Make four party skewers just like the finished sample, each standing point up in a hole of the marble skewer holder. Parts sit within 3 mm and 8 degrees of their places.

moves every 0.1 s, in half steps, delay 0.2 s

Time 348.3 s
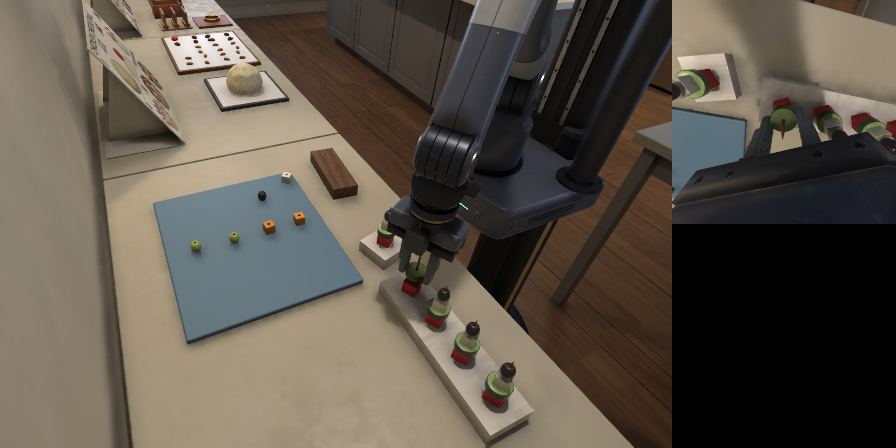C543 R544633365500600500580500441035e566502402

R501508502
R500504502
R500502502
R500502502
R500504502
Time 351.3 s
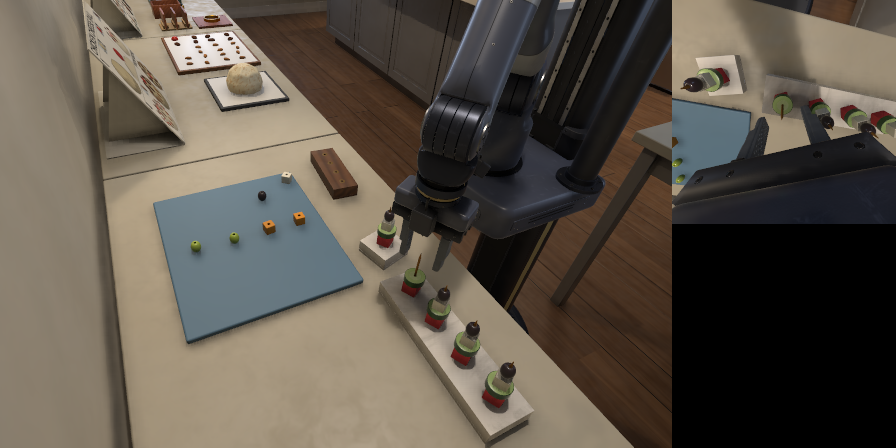C543 R544620365500600500580500441049e572496411

hold
hold
hold
R485498511498498500503
R473494518498496500500
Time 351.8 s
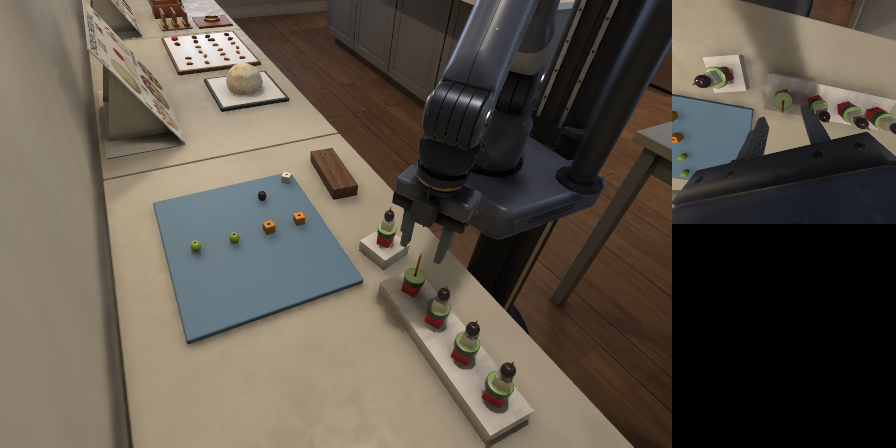C543 R544618365500600500581500441049e572495412

R463492524500494500495
R456492526500492502500
R451492531500492500496
R448492537500492500500
R442492544500492500500
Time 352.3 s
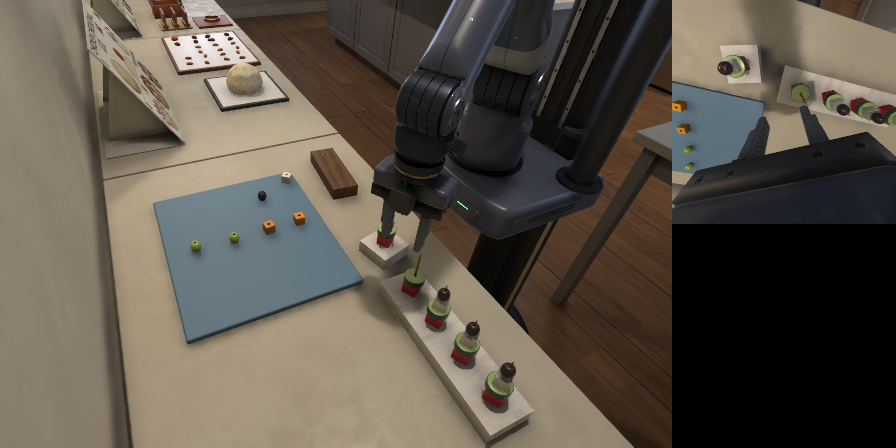C543 R534616371500600499584499445045e569495415

R441494547501490502500
R443502556501490502500
R448510568500490500496
R453512575500488500500
R454514577500488502500
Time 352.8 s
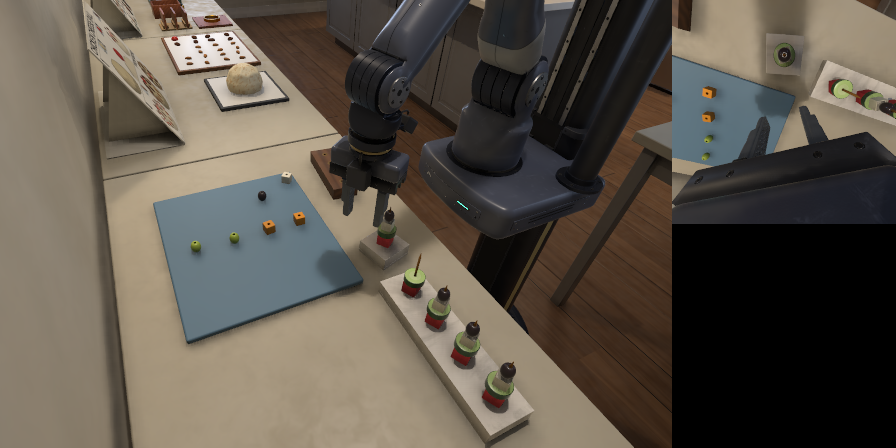C543 R518616385501600499588499453041e562495421

R456514580502488500500
R455514584502488500497
R455514584500488502507
R455516584500488500500
R455516584502488500500
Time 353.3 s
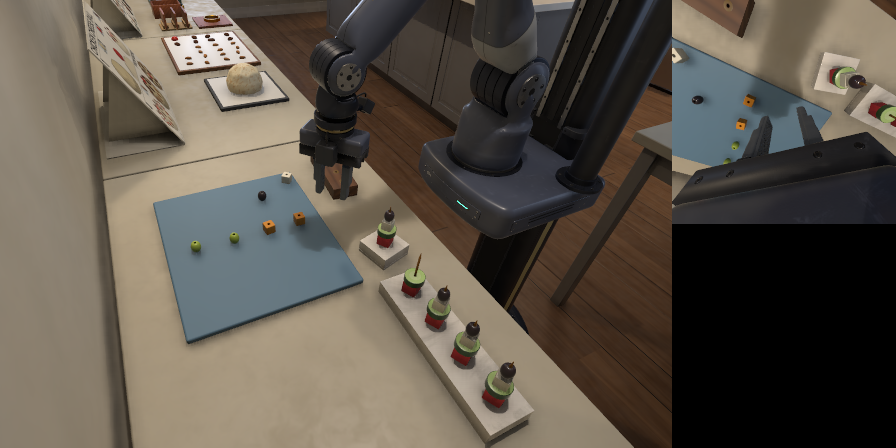C543 R506620407500600499593499464038e555496428

R454518586502488500500
R455514582501490502500
R456514580501490502503
R454512577
R457514574500498500496
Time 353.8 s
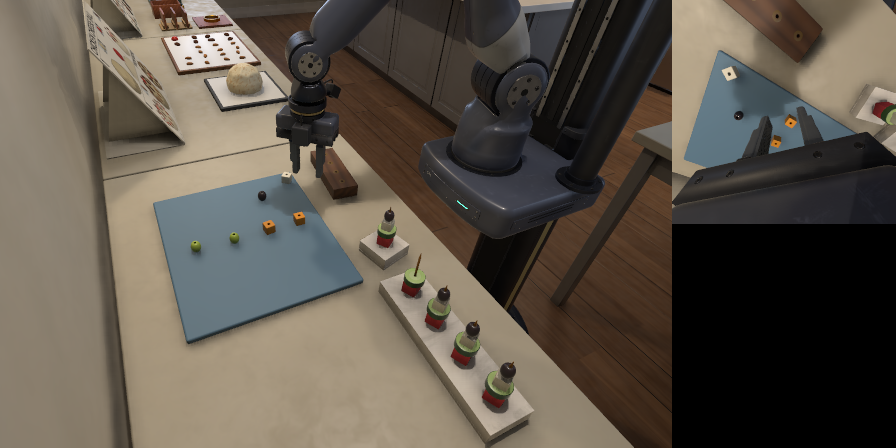C543 R493625430500600499597500474041e545500437

R460516571
R466522562
R475538545
R485552529
R493554513
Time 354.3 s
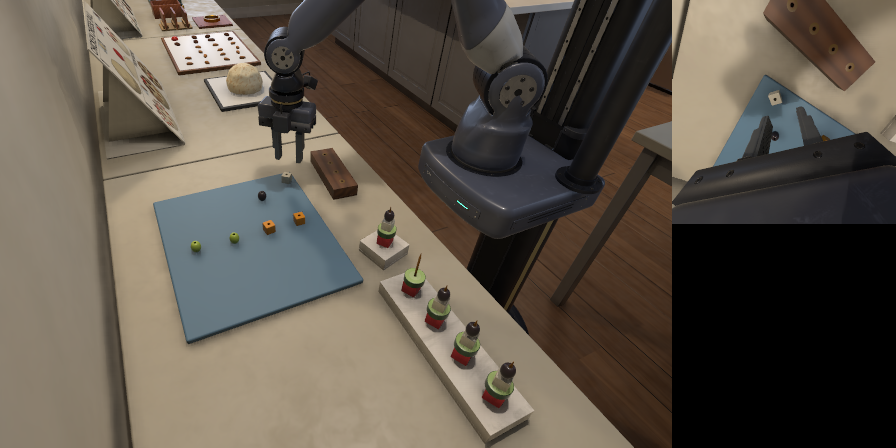C543 R483633448500600499597499475037e536506446

R499548504
R500542500
R500532500
R500518498
hold
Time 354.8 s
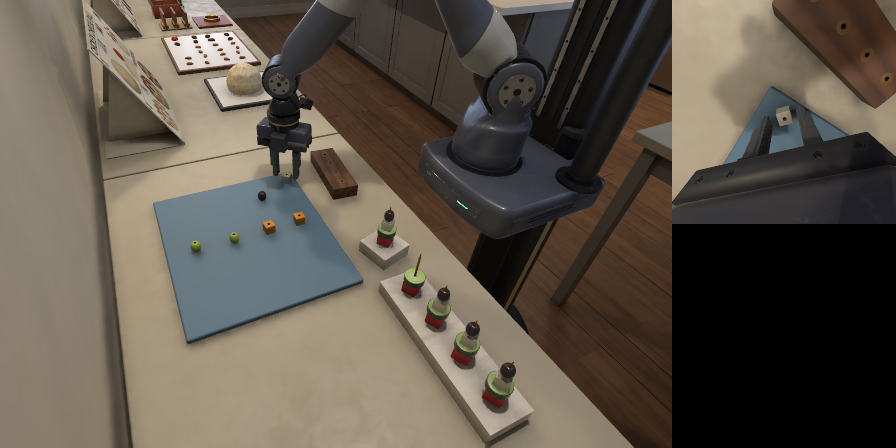C543 R482645449500600499597500475037e527514447

R500500500
hold
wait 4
R502500499
hold
hold
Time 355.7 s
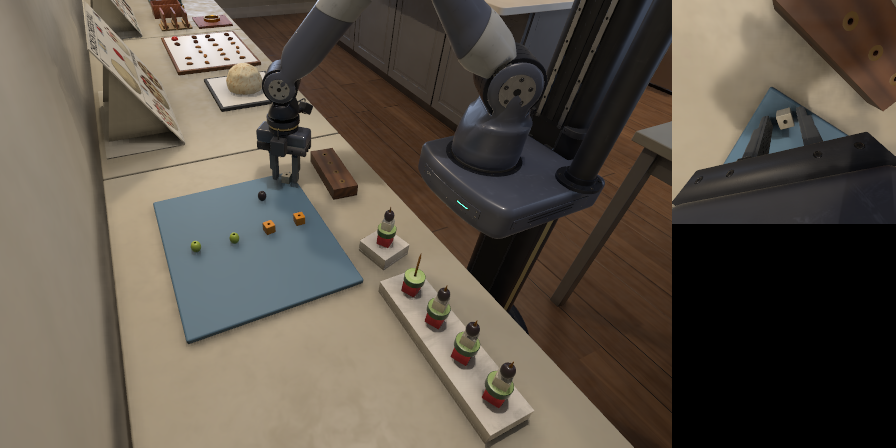C543 R482645449500600499597500475037e526515447

hold
R502498499
R504500499
R504500499
hold
hold
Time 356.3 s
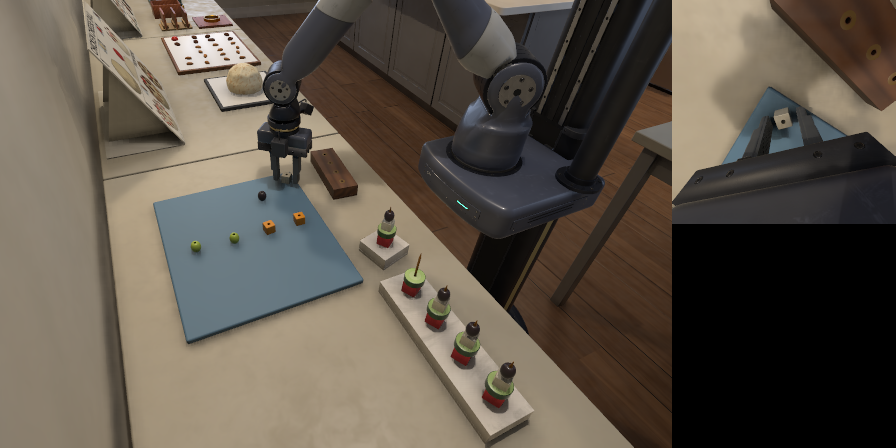C543 R482645448500600499597500475037e527515447

R500500500500500500496
hold
R502498500500500500496
R502498500
R502498500500500500496
hold
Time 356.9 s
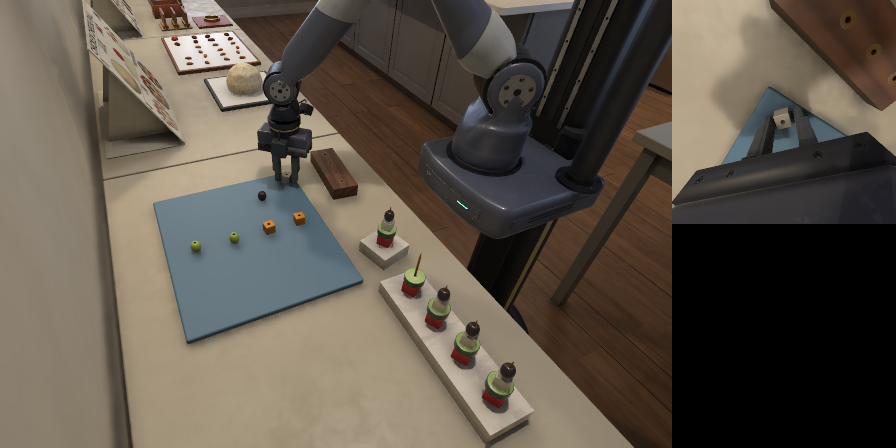C543 R482645448500600499597500475030e527515447

R500500500500500500496
hold
R502498500500500500496
R502498500
R502500500500500500496
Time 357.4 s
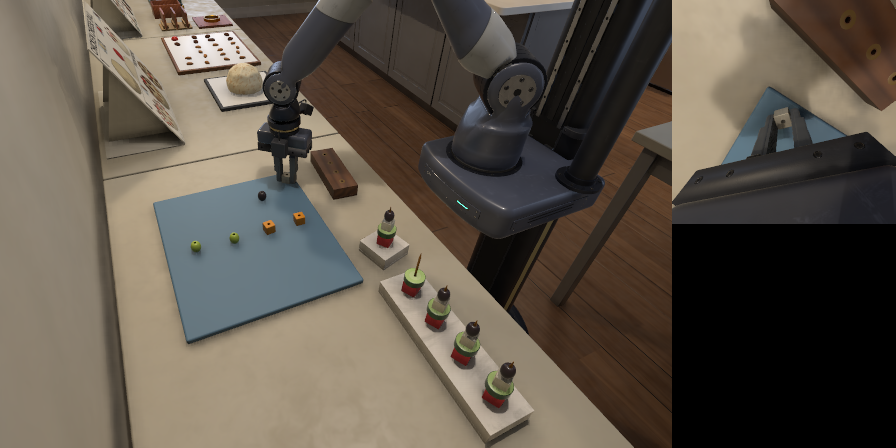C543 R482646448500600499597499475020e526515446

hold
hold
hold
R500486500
R500472500
R502462500
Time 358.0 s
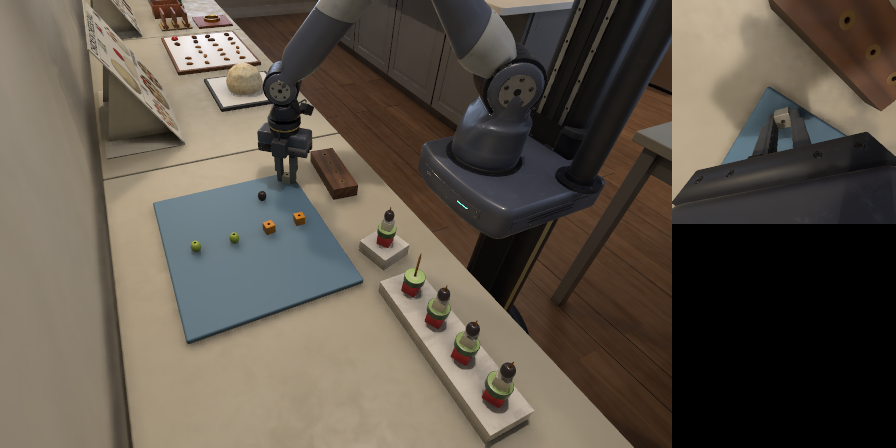C543 R482644448500600499597499475019e527514446

R505458497
R508454492500502500500
R513454482
R521464466500504500500
R528476451500508500500
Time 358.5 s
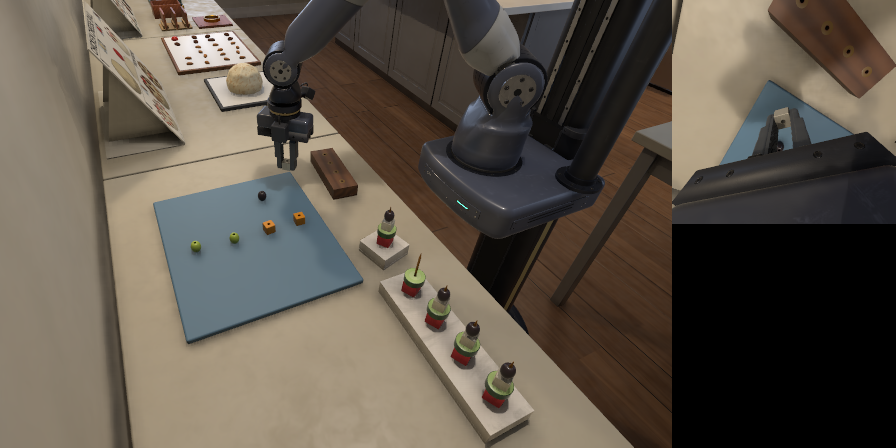C543 R484633446500600499597500474019e535507445

R533482442500508500500
R536482439500508500500
R538482437500510500500
R538480435498510500500
R541480432498510500500
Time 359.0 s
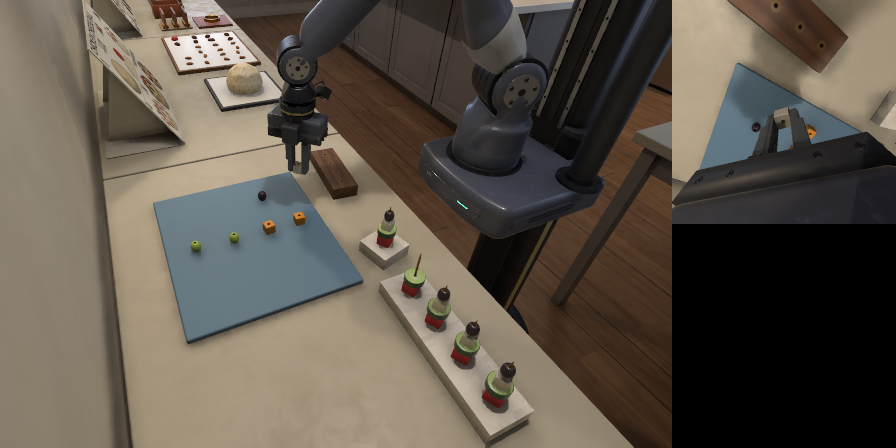C543 R492628430500600500594500467019e543501437

R544482430498510500500
R542480428500510500500
R542478428500512500500
R542478428499512498500
R544480428499510498500
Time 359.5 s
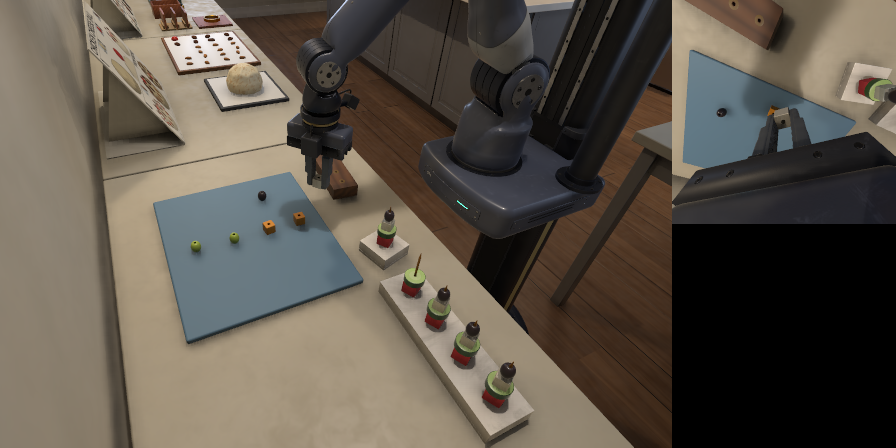C543 R504622410499600500590501457019e553497429

R544480428498510500500
R544480428498510500500
R544478430498510500500
R539478431500512500500
R539478431500510500500
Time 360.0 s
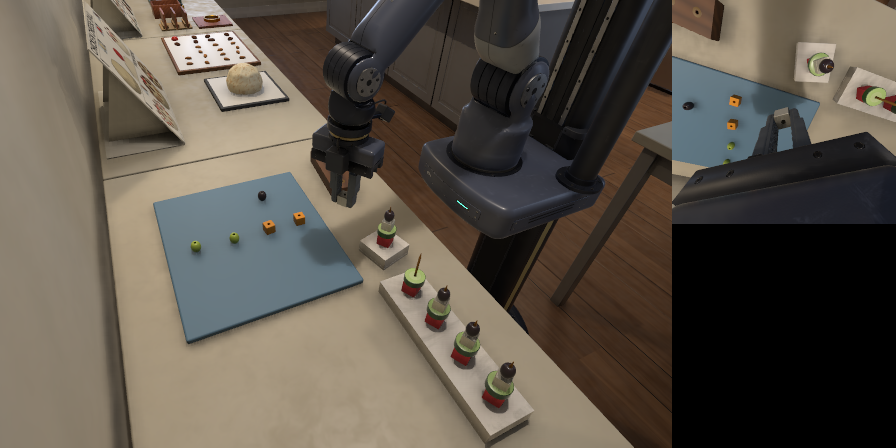C543 R517616389500600500585500447019e562495423

R541482434498510500500
R546488445499508498500
R552492455499506498500
R554496464
R557498471
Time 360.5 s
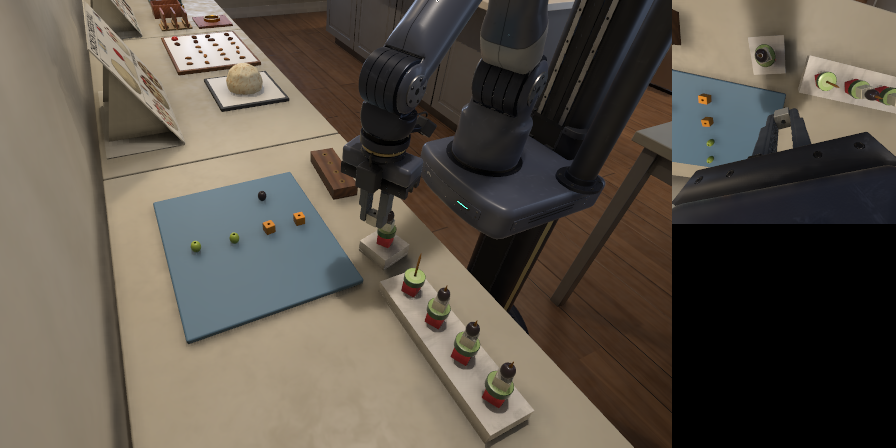C543 R529612373500600500581500441019e568494418

R554500474
R549502477500500500500
R542506479
R533512483
R518520492
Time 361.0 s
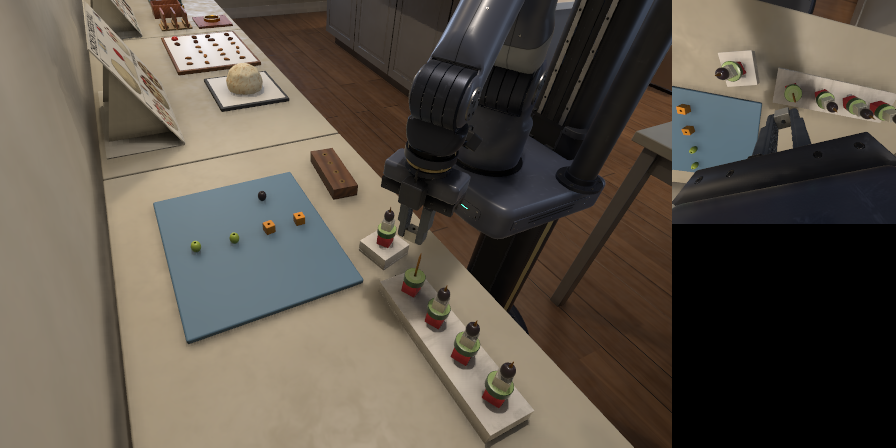C543 R541613366500600500581500441019e573494415

R506522499
R500516502
R499506504
hold
R500500502
